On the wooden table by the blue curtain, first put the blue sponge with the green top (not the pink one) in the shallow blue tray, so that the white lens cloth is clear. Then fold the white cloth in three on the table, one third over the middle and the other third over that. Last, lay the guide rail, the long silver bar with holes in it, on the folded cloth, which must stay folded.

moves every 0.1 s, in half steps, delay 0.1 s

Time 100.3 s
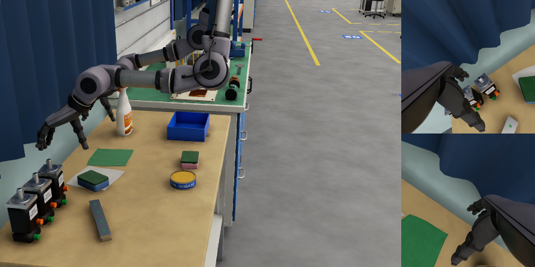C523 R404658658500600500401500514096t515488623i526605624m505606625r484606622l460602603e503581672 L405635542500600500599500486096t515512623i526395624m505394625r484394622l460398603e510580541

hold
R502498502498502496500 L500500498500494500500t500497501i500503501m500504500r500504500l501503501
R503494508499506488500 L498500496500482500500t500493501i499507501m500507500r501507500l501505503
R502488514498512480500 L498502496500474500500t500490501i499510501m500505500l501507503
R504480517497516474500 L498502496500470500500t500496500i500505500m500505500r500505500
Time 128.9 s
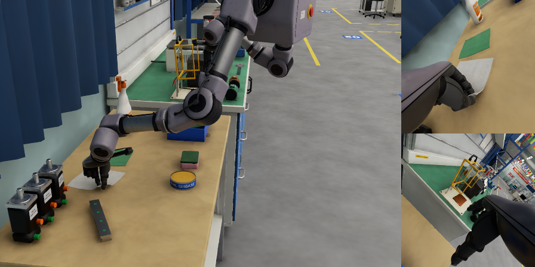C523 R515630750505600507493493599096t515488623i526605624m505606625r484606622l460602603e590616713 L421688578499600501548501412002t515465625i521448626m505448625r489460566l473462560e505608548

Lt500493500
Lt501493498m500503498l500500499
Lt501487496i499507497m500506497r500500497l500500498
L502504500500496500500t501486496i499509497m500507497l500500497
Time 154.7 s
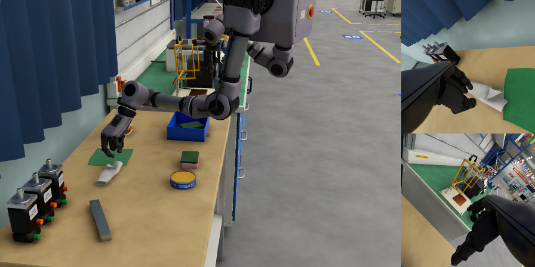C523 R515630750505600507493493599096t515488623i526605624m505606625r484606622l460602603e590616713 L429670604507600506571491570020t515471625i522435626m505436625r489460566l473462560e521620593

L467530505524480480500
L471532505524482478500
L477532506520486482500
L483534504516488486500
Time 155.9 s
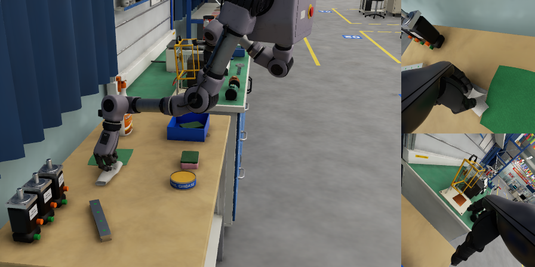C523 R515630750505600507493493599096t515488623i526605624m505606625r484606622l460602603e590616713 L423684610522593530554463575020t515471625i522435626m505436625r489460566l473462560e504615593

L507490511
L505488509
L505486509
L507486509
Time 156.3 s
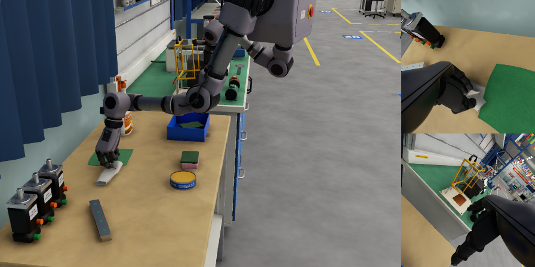C523 R515630750505600507493493599096t515488623i526605624m505606625r484606622l460602603e590616713 L424682613522593530554463575020t515471625i522435626m505436625r489460566l473462560e506616595

L513490509
L513492509
L507496507
hold
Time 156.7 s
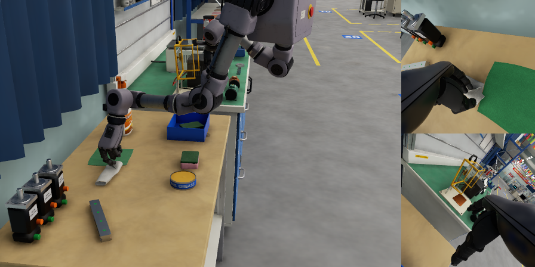C523 R515630750505600507493493599096t515488623i526605624m505606625r484606622l460602603e590616713 L426680615522593530554463575020t515471625i522435626m505436625r489460566l473462560e508616596

hold
hold
L506502505
L513502509
L517506512
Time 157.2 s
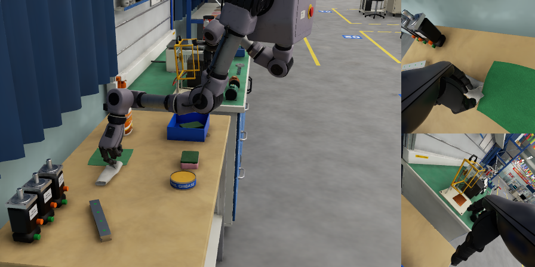C523 R515630750505600507493493599096t515488623i526605624m505606625r484606622l460602603e590616713 L427680615522593530554463575020t515471625i522435626m505436625r489460566l473462560e508616596

L515508510
L511512509
L509514507
L508516505
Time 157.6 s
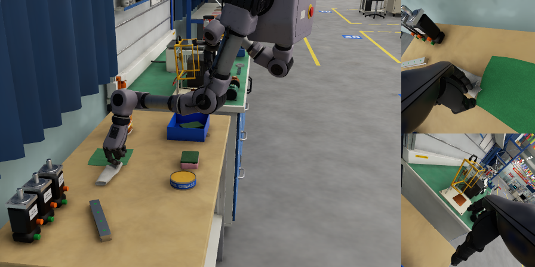C523 R515630750505600507493493599096t515488623i526605624m505606625r484606622l460602603e590616713 L430682617522593530554463575020t515471625i522435626m505436625r489460566l473462560e511617597

L504514504
L502512502
L502504502
L502488500
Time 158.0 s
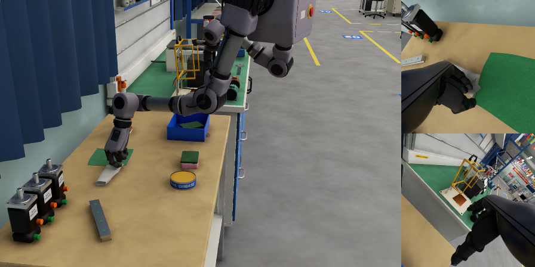C523 R515630750505600507493493599096t515488623i526605624m505606625r484606622l460602603e590616713 L431685618522593530554463575020t515471625i522435626m505436625r489460566l473462560e512617598

L502470502
L504454498
L503448492498502502500
L501456476489510509500
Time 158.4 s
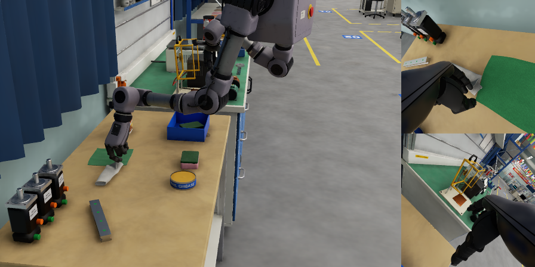C523 R515630750505600507493493599096t515488623i526605624m505606625r484606622l460602603e590615713 L431676617521593529555464575020t515471625i522435626m505436625r489460566l473462560e514618598

L496468461482520516500
L497476451478524522500
L495480449478522522500
L497482453478520520500
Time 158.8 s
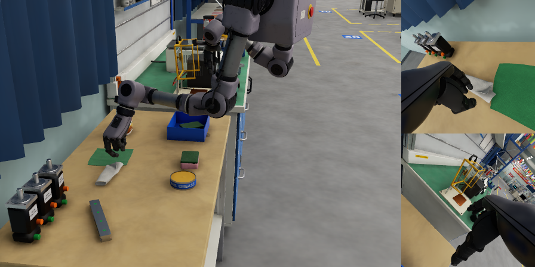C523 R515630750505600507493493599096t515488623i526605624m505606625r484606622l460602603e590615713 L430671609513598515568481571020t515471625i522435626m505436625r489460566l473462560e519619595

L496484459482518516500
L499492476489510509500
L499498490496504504500
hold
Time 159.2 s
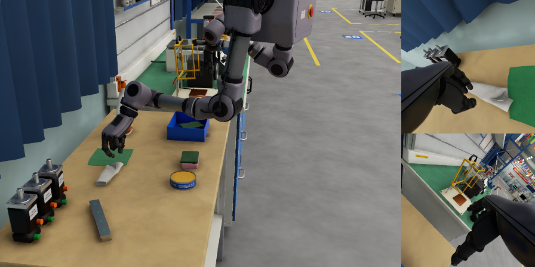C523 R515630750505600507493493599096t515488623i526605624m505606625r484606622l460602603e590615713 L430669602504600503576494565020t515471625i522435626m505436625r489460566l473462560e524620590

L500500500
hold
Lt500504501i500494502m500497501r500500501
Lt499517502i502482502m500487502r500502513l501502505
Lt500531501i503468501m500477503r500489539l500499526
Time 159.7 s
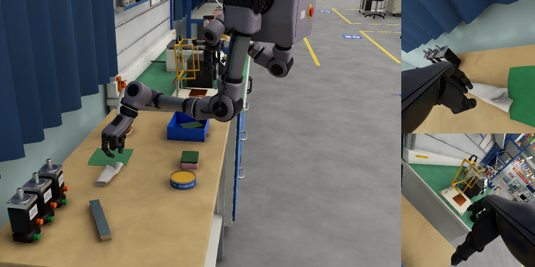C523 R515630750505600507493493599096t515488623i526605624m505606625r484606622l460602603e590616713 L429669602504600503576495564026t515473625i522431627m505434626r489460567l473462560e524621590

Lt500533498i503468497m500467500r497453553l496475546
Lt501525496i502479496r495436539l489445539
Lm500482497r496453515l488442517
Lr498479500
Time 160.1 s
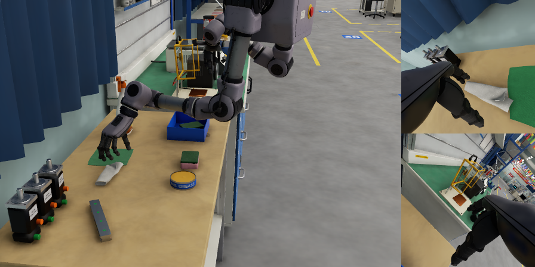C523 R515630750505600507493493599096t515488623i526605624m505606625r484606622l460602603e590616713 L429669602504600503576495564096t515510624i526398626m505398626r485404623l464415609e524621590

Lr499490498l497486495
Lt500498501i500499500m500499500r500495499l499497499
L500500484500502500500t500491501i500502500m500504500r500503499l501505502
L498502460500504502500t500488501i499506500m500508500r501509500l501505502
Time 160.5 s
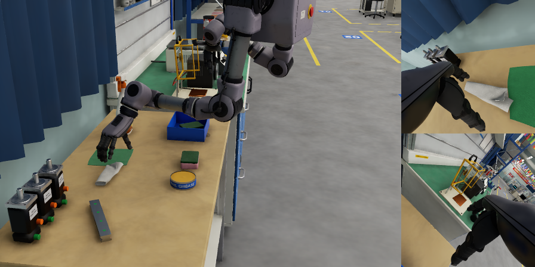C523 R515630750505600507493493599096t515488623i526605624m505606625r484606622l460602603e590616713 L429669602504600503576495564096t515511623i526397625m505394625r484396622l461402605e524621590

L500502430500508502500t500489501i499509500m500510500r501511500l501506503
L500502409500512502500t500491501i499510500m500510500r501510500l501505502
L499502399500512502500t500496499i499510500m500510500r501510500l502508502
L499502395498512502500t499498498i499510500m500511500r500505500l502509501
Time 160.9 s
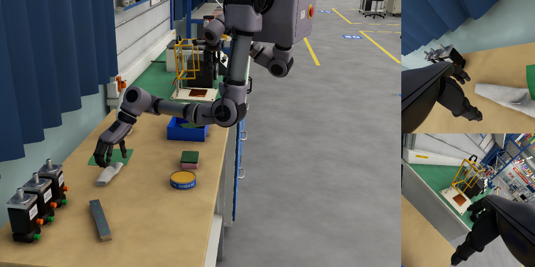C523 R515630750505600507493493599096t515488623i526605624m505606625r484606622l460602603e590615713 L429669583503600503581496558072t515496625i524410626m505408625r485411622l463412609e526620571

L499502397498512502500t500495499i500504500m500510500r500505500
L499502397500514502500t500492500i500504500m500505500r500505500
L499502395500514502500t500496500i500503500m500503500
L499502397498512502500t499500500i500499500m500501500
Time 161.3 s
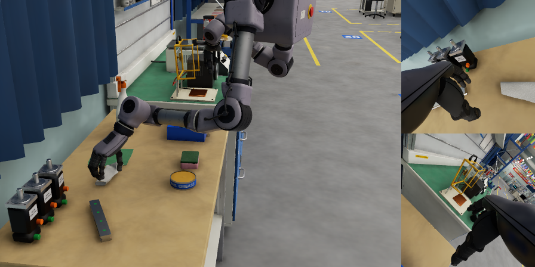C523 R515630750505600507493493599096t515488623i526605624m505606625r484606622l460602603e590615713 L429670564502600502586497551059t515491625i524416626m505417625r486417622l465418609e527615552

L499506397498512502500t500495500i500503500m500503500
L499510397500512502500t500499500i500501500m500501500
L501516401500512502500t500497500
L501524412500512502500t500500499m500499500
